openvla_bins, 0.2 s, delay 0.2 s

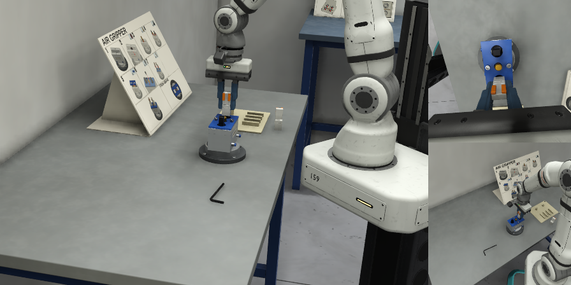R 34 -100 1718, -4 93 37, -97 -12 19, 21. Base. Camera 681, 4 -93 -37

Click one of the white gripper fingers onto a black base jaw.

128 130 129 128 128 128 22 128 128 128
